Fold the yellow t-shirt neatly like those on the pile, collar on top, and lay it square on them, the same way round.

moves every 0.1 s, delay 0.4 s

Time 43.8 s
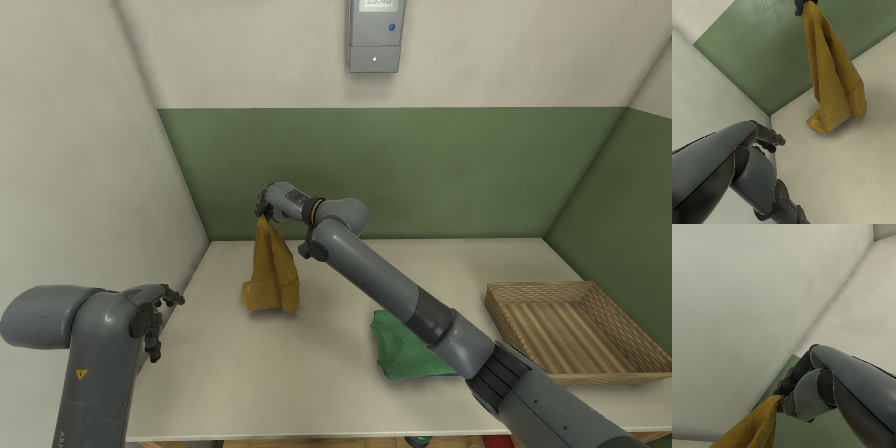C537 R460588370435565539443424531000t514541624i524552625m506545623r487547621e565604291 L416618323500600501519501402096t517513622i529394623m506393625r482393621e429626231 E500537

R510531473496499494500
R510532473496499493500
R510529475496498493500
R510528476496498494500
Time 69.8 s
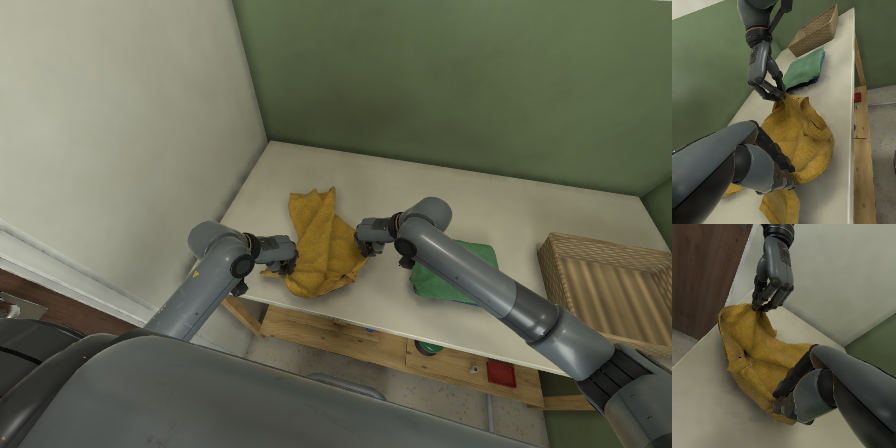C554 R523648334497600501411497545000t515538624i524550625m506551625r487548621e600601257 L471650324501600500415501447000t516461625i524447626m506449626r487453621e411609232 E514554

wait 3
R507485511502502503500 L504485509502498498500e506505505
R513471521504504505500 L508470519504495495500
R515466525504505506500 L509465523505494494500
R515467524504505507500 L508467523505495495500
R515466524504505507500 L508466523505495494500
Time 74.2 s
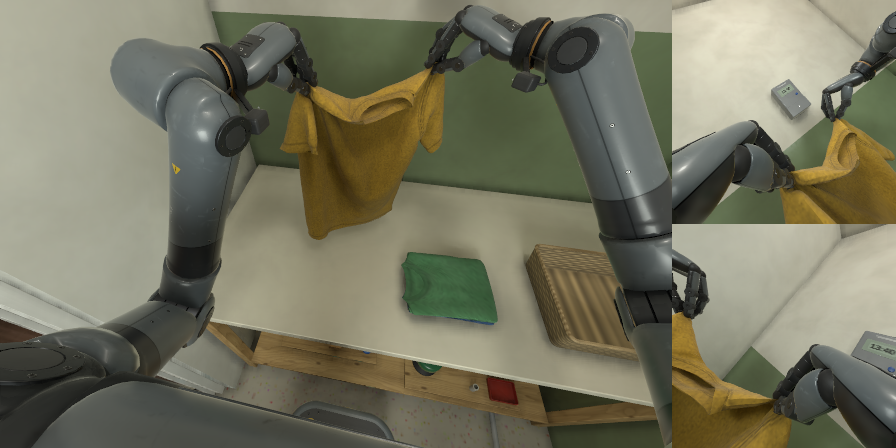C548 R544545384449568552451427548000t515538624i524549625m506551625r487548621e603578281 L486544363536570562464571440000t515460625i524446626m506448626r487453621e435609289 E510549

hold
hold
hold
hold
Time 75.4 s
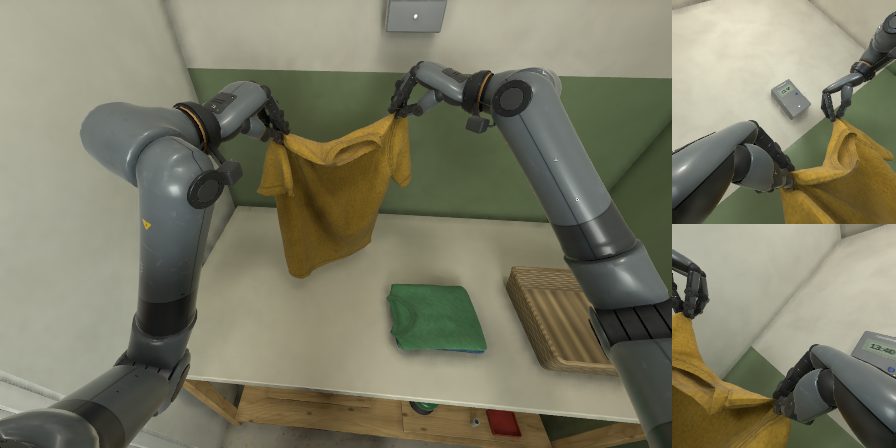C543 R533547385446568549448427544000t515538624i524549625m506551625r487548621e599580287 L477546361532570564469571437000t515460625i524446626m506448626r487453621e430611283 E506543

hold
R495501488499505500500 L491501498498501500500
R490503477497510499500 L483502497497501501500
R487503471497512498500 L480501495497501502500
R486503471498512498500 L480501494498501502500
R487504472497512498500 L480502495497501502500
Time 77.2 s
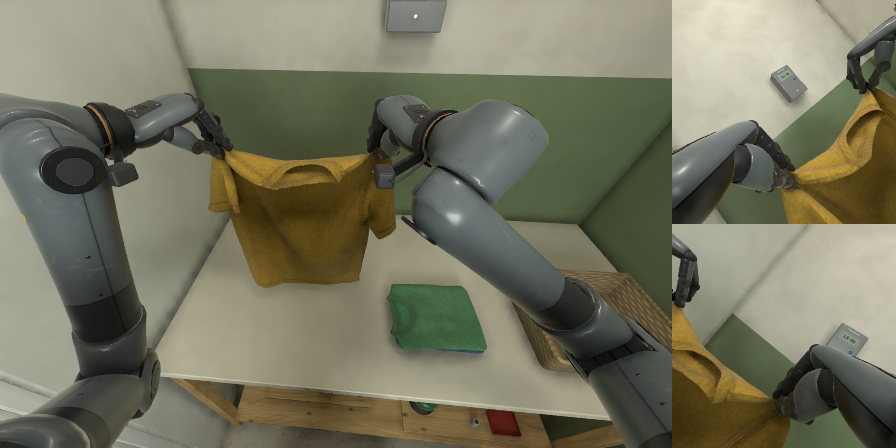C543 R517551349482578560478437575000t516539624i524550625m506551625r487548621e595590284 L451551354530580552461560430000t515460625i524446626m506448626r487453621e421609279 E506543

hold
hold
hold
hold
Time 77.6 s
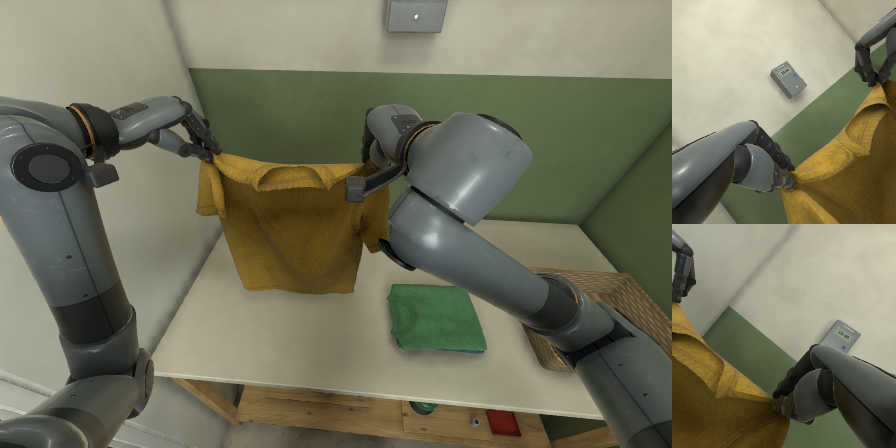C543 R515552344487579560483439578000t516539624i524550625m506551625r487548621e591588288 L447552353528581551460558429000t515460625i524446626m506448626r487453621e420609279 E506543

B496500500
B487500500
B475500500
B464500500
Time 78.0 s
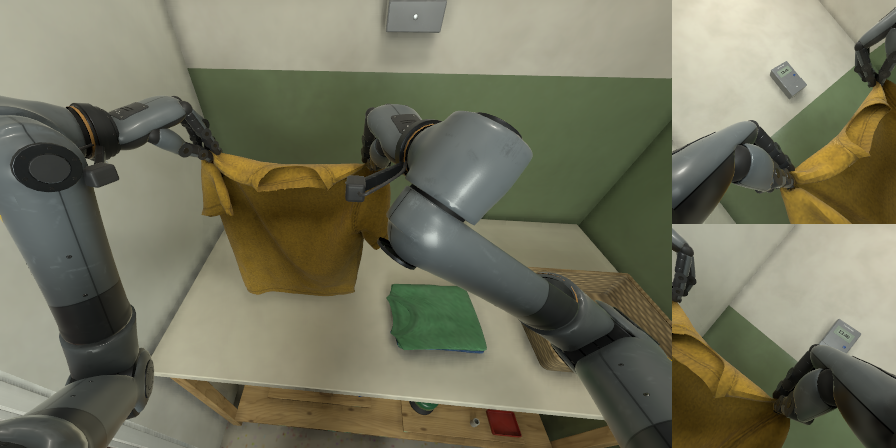C543 R515552344487580559483440578000t516539624i524550625m506551625r487548621e591588288 L447552353528582550460558429000t515460625i524446626m506448626r487453621e419609279 E506543

B453500501
B445500501
B440500501
B438500501
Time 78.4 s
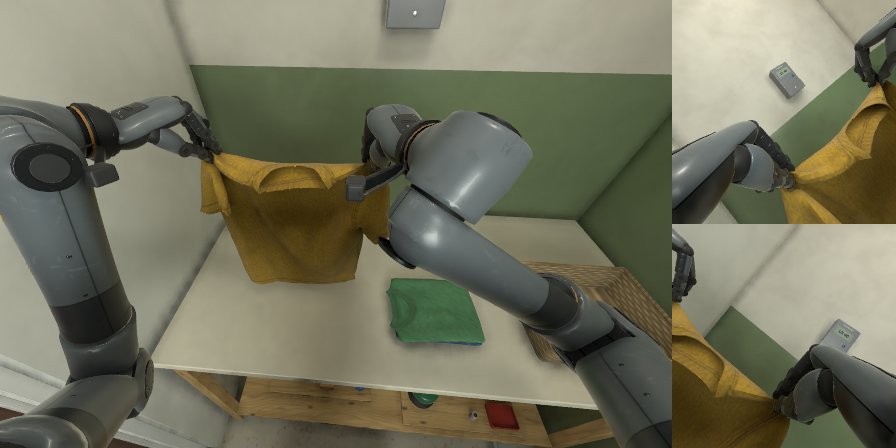C543 R515552343487580559483440578000t516539624i524550625m506551625r487548621e591588288 L447552353528582550460557429000t515460625i524446626m506448626r487453621e419609279 E506543

B437500501
B439500500
B445500500
B453500500
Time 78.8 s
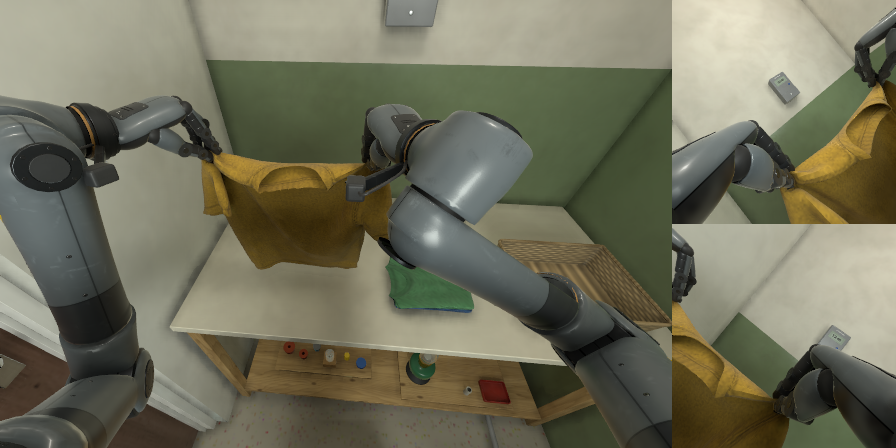C543 R515552344487580559483440578000t516539624i524550625m506551625r487548621e591588291 L447551353528582551460558429000t515460625i524446626m506448626r487453621e420609282 E506543

B462500501
B473500500
B485500500
hold
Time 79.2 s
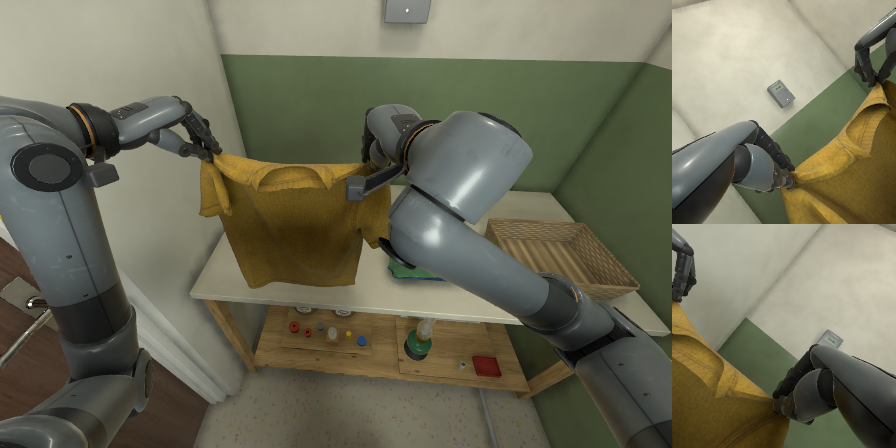C543 R515551344487579559483439578000t516539624i524550625m506551625r487548621e591588292 L447551353528581551460558429000t515460625i524446626m506448626r487453621e420609283 E506543

hold
hold
hold
hold
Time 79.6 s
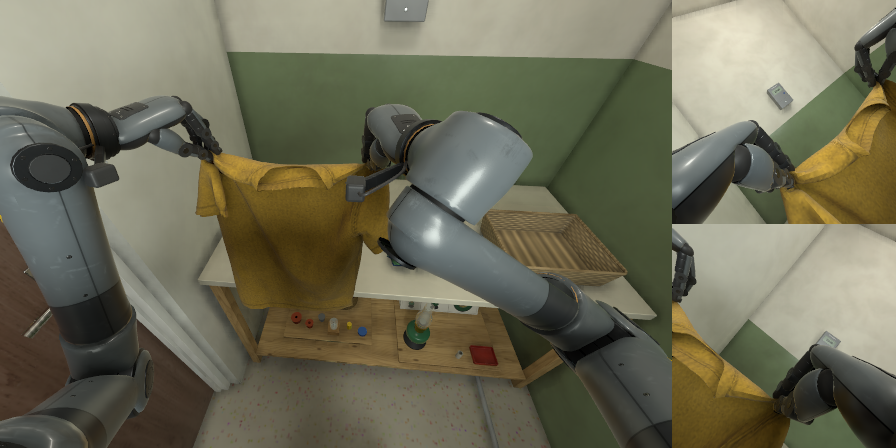C543 R515551344487579559483439578000t516539624i524550625m506551625r487548621e591588289 L447551353528581551460558429000t515460625i524446626m506448626r487453621e419609280 E506543

hold
hold
hold
hold
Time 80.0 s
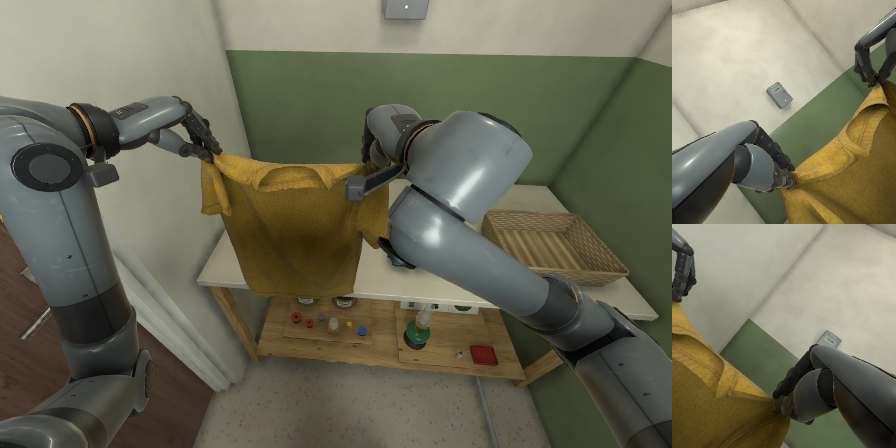C543 R515552344487580559483440578000t516539624i524550625m506551625r487548621e591588288 L447552353528582550460558429000t515460625i524446626m506448626r487453621e419609278 E506543

hold
hold
hold
hold
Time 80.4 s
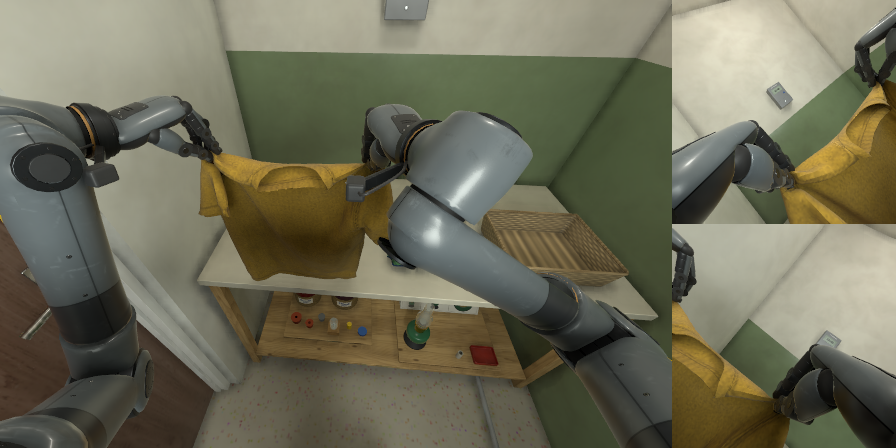C543 R515552344487580559483440578000t516539624i524550625m506551625r487548621e591588288 L447552353528582551460558429000t515460625i524446626m506448626r487453621e419609279 E506543

hold
hold
hold
hold
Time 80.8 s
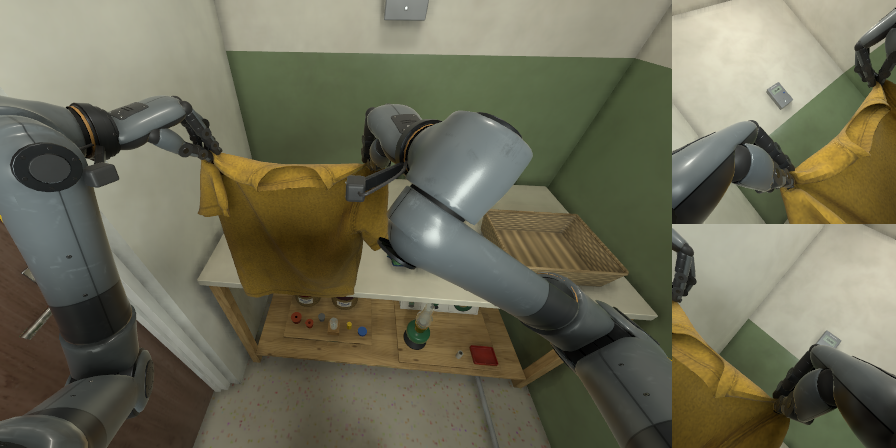C543 R515552344487580559483439578000t516539624i524550625m506551625r487548621e591588288 L447551353528582551460558429000t515460625i524446626m506448626r487453621e419609279 E506543

hold
hold
hold
hold
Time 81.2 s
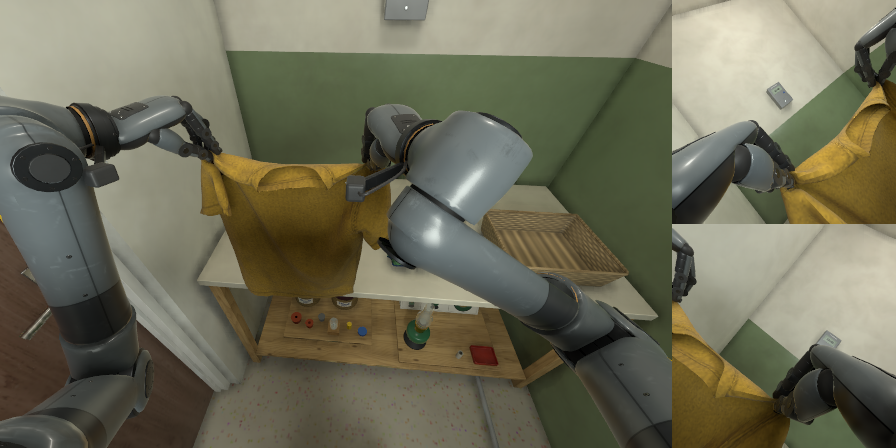C543 R515552344487580559483440578000t516539624i524550625m506551625r487548621e591588288 L447552353528582551460558429000t515460625i524446626m506448626r487453621e419609279 E506543

hold
hold
hold
hold
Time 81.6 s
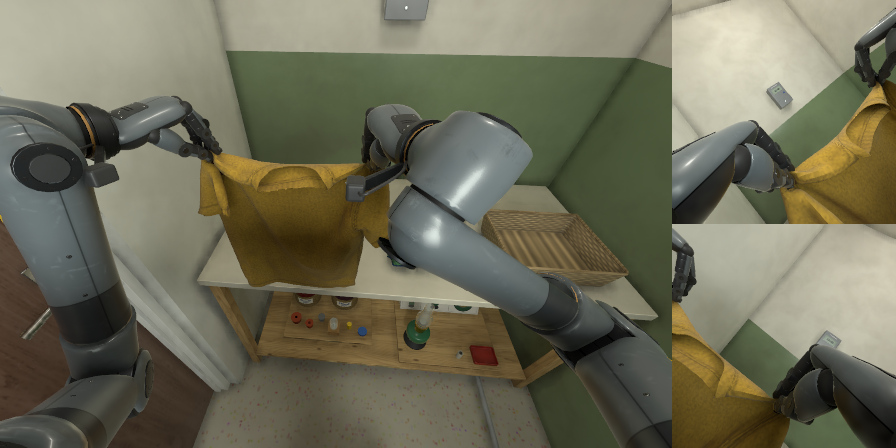C543 R515552344487580559483440578000t516539624i524550625m506551625r487548621e591588288 L447552353528582550460558429000t515460625i524446626m506448626r487453621e419609279 E506543

hold
hold
hold
hold
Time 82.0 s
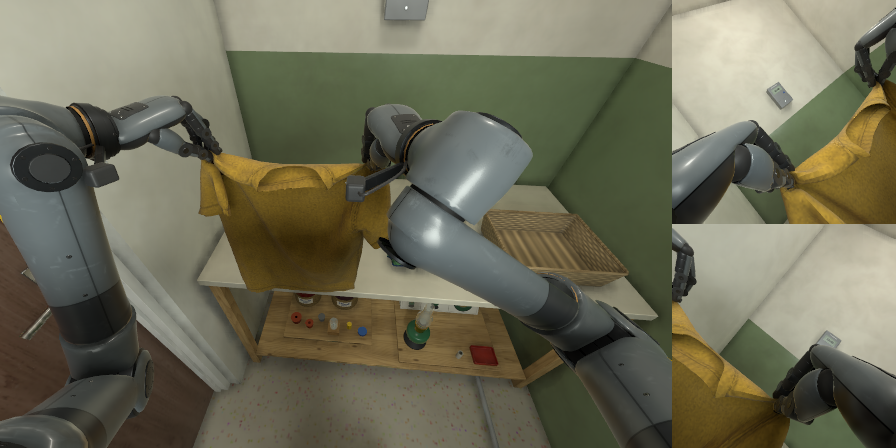C543 R515552344487580559483440578000t516539624i524550625m506551625r487548621e591588288 L447552353528582551460558429000t515460625i524446626m506448626r487453621e419609279 E506543

hold
hold
hold
hold
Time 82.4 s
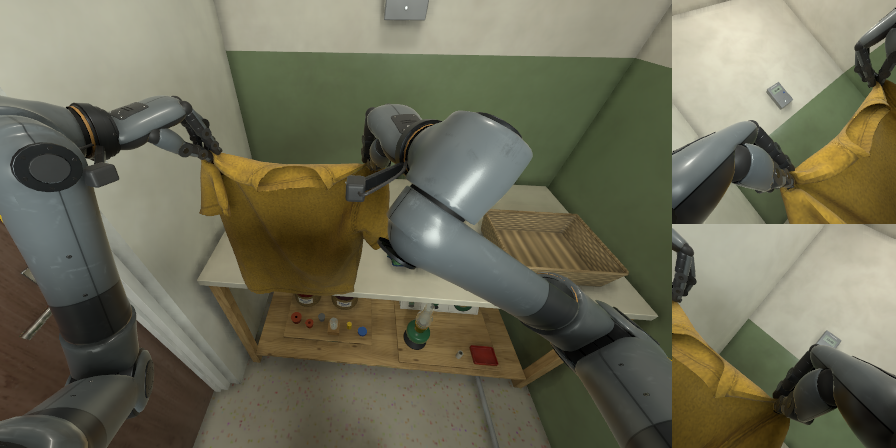C543 R515552344487580559483440578000t516539624i524550625m506551625r487548621e591588288 L447552353528582551460558429000t515460625i524446626m506448626r487453621e419609279 E506543

hold
hold
hold
hold
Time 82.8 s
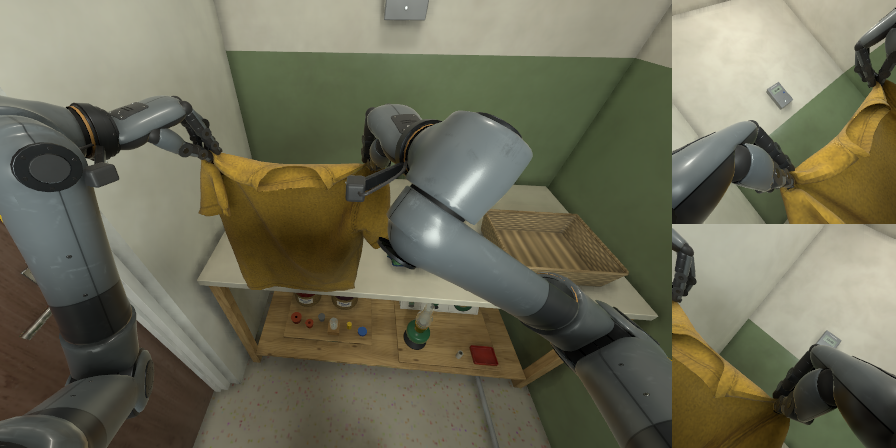C543 R515552344487580559483440578000t516539624i524550625m506551625r487548621e591588288 L447552353528582550460558429000t515460625i524446626m506448626r487453621e419609279 E506543

hold
hold
hold
hold
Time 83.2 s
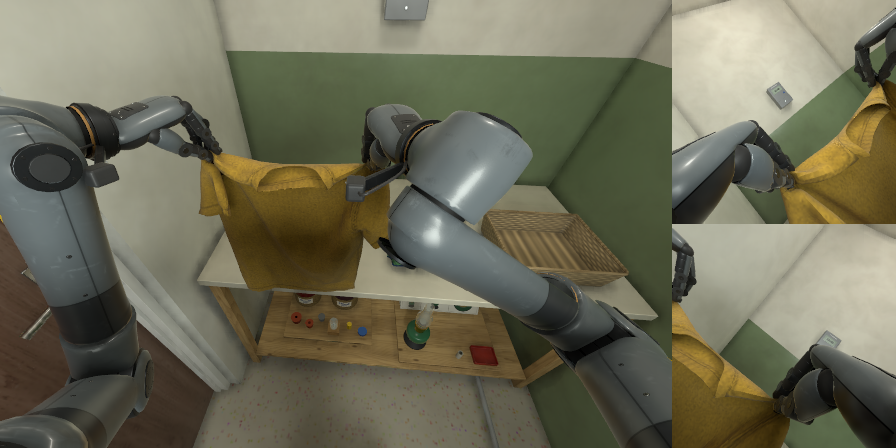C543 R515552344487580559483440578000t516539624i524550625m506551625r487548621e591588288 L447552353528582551460558429000t515460625i524446626m506448626r487453621e419609279 E506543

hold
R498512498498500500500 L498513498499500501500
R495524496497500499500 L495525495497500502500
R493529495496500499500 L494529495496499502500
R494529495496501499500 L493528496496499502500
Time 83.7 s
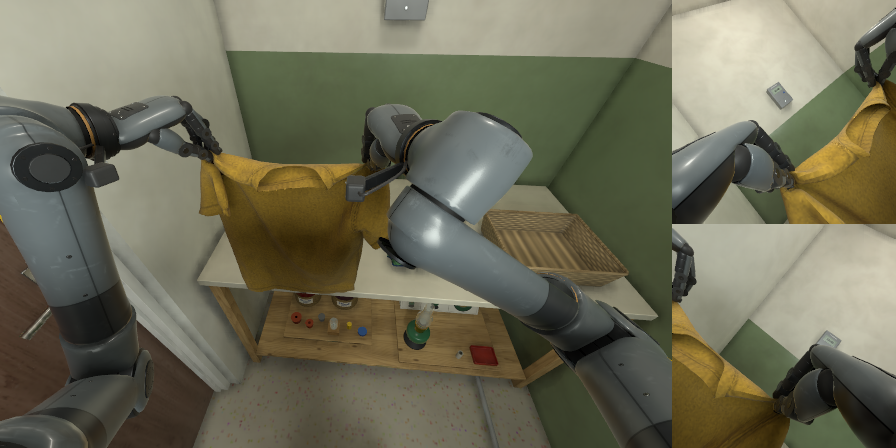C543 R515552344487580559483440578000t516539624i524550625m506551625r487548621e591588288 L447552353528582550460558429000t515460625i524446626m506448626r487453621e419609279 E506543

R494530495496501499500 L493529496497500502500
R494530496496500499500 L494530496497500502500
R497533498495500499500 L497533497495499502500
R499535500494500499500e506509487 L500536499494498503500e506509479
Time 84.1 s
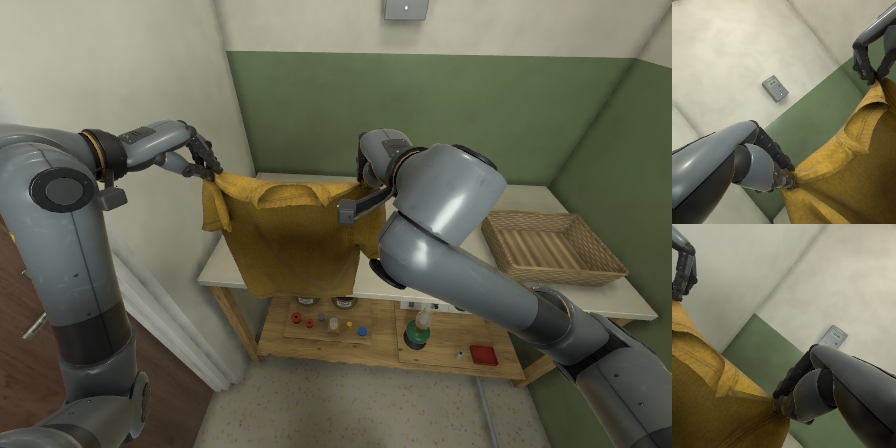C543 R513562342488582555483443581000t516539624i524550625m506551625r487548621e591592285 L445562351526584547459554426000t515460625i524446626m506448626r487453621e420613272 E506543

R500536502493500499500 L502537502494499503500
R501537503493500499500 L502538503494499503500
R501539503493500499500 L500539502494499504500
R500538502494500499500 L499539502494499503500
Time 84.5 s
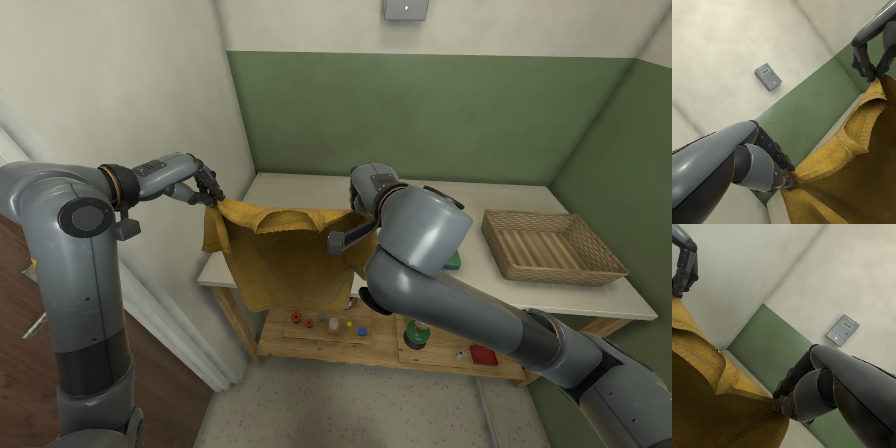C543 R511576341490586550482449584000t516539624i524550625m506551625r487548621e592597281 L443576350523588542459548423000t515460625i524446626m506448626r487453621e421618262 E506543

R500538501494500499500e504506489 L500539502495498503500
R500537501494500499500 L500539502495498503500
R500538502493500499500 L501538503494499503500
R500538503493500499500 L501538503494499503500e506503491
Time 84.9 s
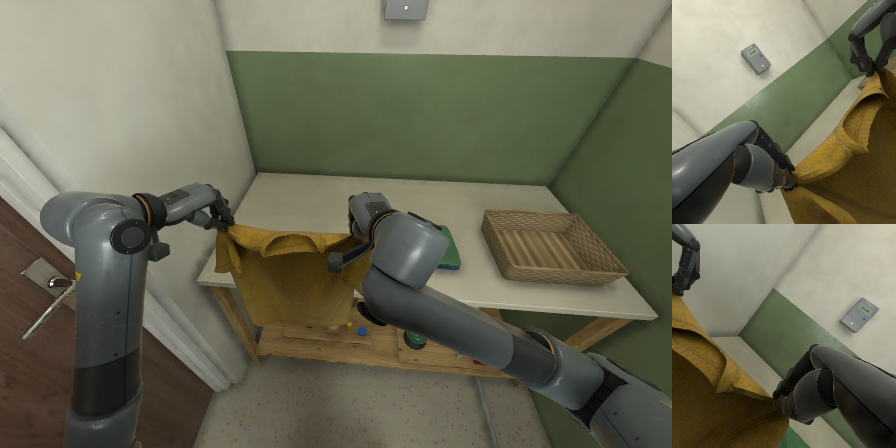C543 R511590341491591542481458589000t516539624i524550625m506551625r487548621e593601275 L443591351518592535458540418000t515460625i524446626m506448626r487453621e423621253 E506543

R500538502494500499500 L500538503494499503500
R500540501494500499500 L501539502494499503500
R500539502494500499500e499504494 L501538501494498504500
R501537502494500499500 L501535501495498503500
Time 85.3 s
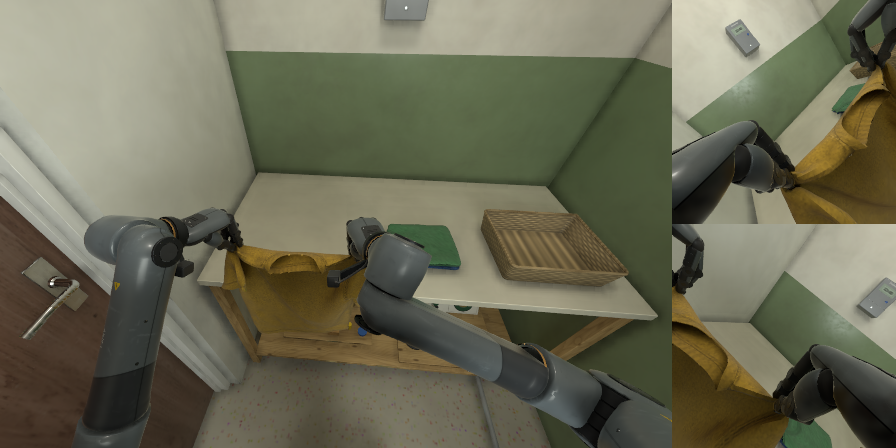C543 R511609342493595531481468593000t515539624i524550625m506551625r487548621e594604270 L443611352513596526458529414000t515460625i524446626m506448626r487453621e424622246 E506543

R501522501496500500500 L501521500497499502500
R500507500 L501507500
hold
hold
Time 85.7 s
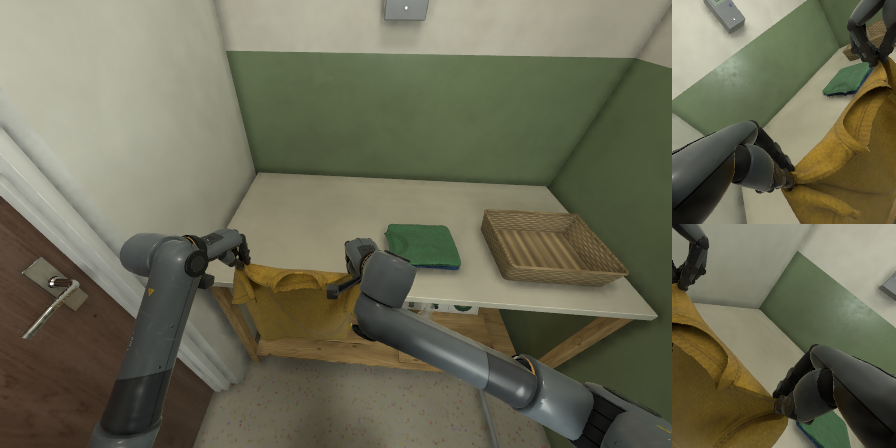C543 R511624343495597523480476595000t515539624i524550625m506551625r487548621e594607267 L443626352509598518459520411000t515460625i524446626m506448626r487453621e426623243 E506543

hold
hold
hold
R500500500
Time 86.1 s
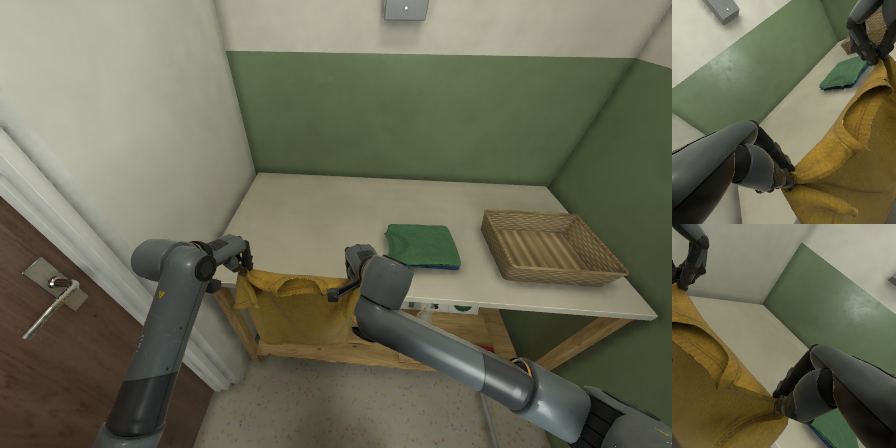C543 R511630343495598520480479596000t515539624i524550625m506551625r487548621e593607266 L444632352507599516459517410000t515460625i524446626m506448626r487453621e427623242 E506543

R500505500e501504501 L500504499e501506500
R500512500e501512501 L500512500e501513500
R501519500e500519500 L499519500e500519500
R500524500e500522499 L500525500e500521498
R500525500e499522499 L500526500e501521498
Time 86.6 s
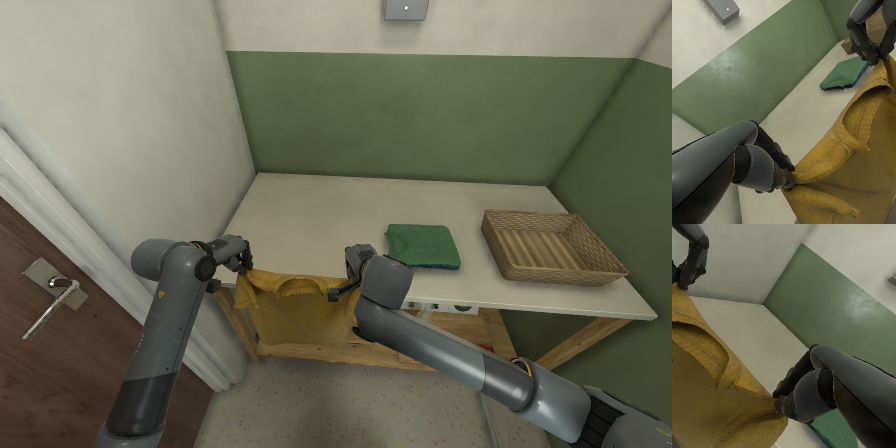C543 R511630343495598520480479596000t515539624i524550625m506551625r487548621e593607266 L444632352507598516459517410000t515460625i524446626m506448626r487453621e427623242 E506543

R500522500e499521499 L500522500e501520499
R500520500e500520500 L500519500e500520500
R500520499e500520500 L500519500e500520500
R501519500e500520500 L500519500e500520500
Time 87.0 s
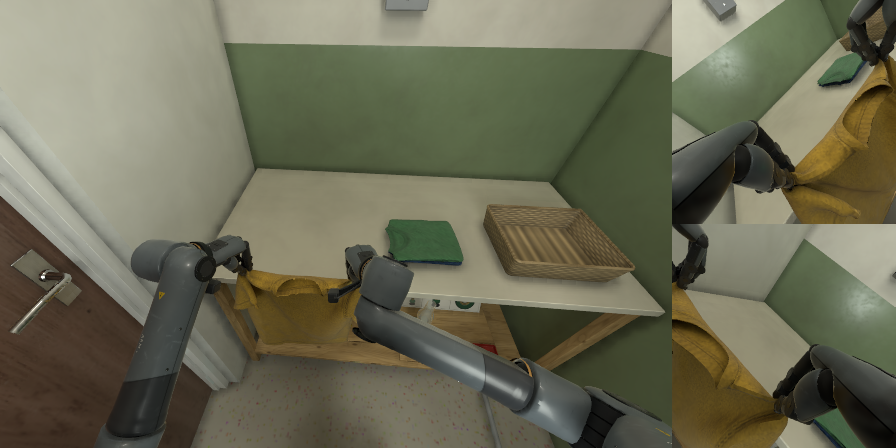C543 R511631343495598520480479596000t515539624i524550625m506551625r487548621e594607266 L444633352507599516459517410000t515460625i524446626m506448626r487453621e427623241 E506543

R501519500e500519501 L500519500e499520500
R500517500e500519502 L500517500e499520501
R500511500e500517503 L500511500e499518503
hold
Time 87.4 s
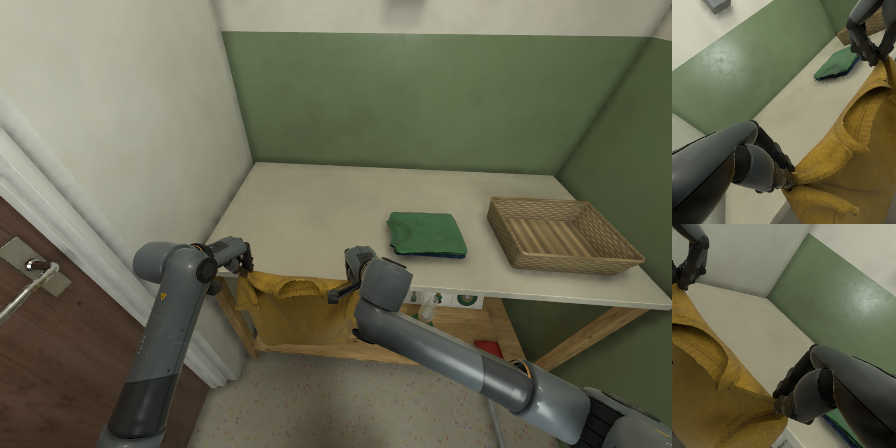C543 R511632343495598520480479596000t515539624i524550625m506551625r487548621e593608266 L444634352507598516459517410000t515460625i524446626m506448626r487453621e427623241 E506543

R500500499
L500500499
R500501499
hold
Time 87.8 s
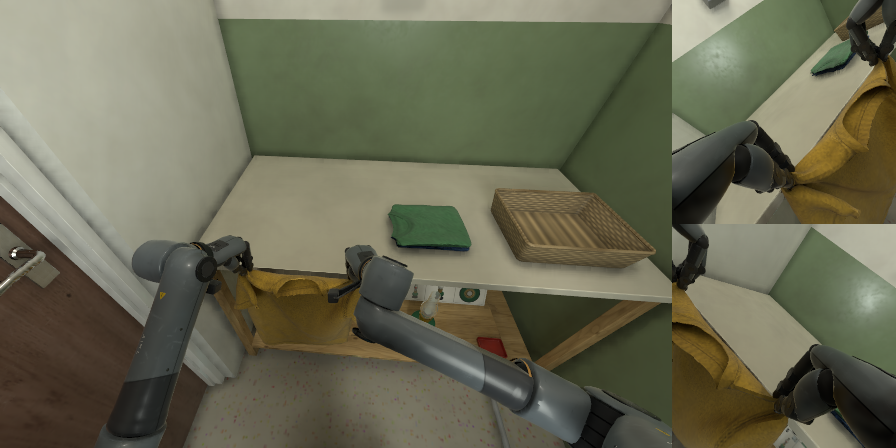C543 R511630343495598520480479596000t515539624i524550625m506551625r487548621e594607266 L444632352507598516459517410000t515460625i524446626m506448626r487453621e427623242 E506543

hold
hold
hold
hold
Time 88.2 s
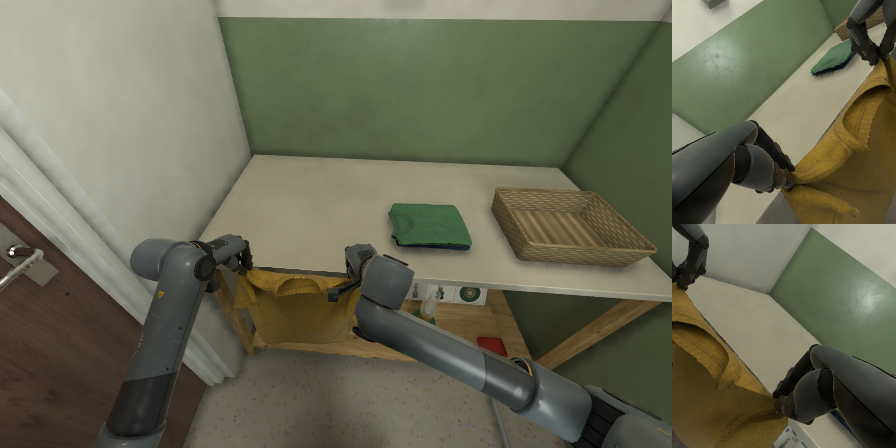C543 R511630343495598520480479596000t515539624i524550625m506551625r487548621e594607266 L444632352507598516459517410000t515460625i524446626m506448626r487453621e427623242 E506543

hold
hold
hold
hold
